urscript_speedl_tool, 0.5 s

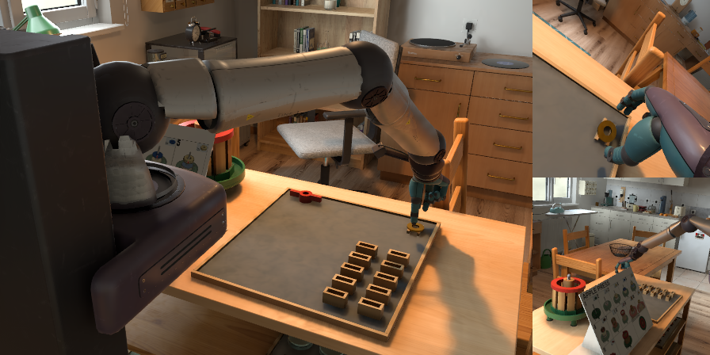R 364 591 1114, 0 100 0, 46 0 89, 62, tips 15 8 124, 24 85 126, 6 85 126, -10 40 66, -22 39 59. Base. Camera 651, 0 41 91, 100 -1 0

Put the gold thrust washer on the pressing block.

speedl(in_tool([0.005, 0.000, 0.000, 0.00, 0.00, 0.00]), a=5)
rq_move(89)
set_thumb([0.000, 0.000, 0.000])
set_index([0.000, 0.000, 0.000])
set_middle([0.000, 0.000, 0.000])
set_ring([0.000, 0.000, 0.000])
set_little([0.000, 0.000, 0.000])
set_base([0.000, 0.000, 0.000])
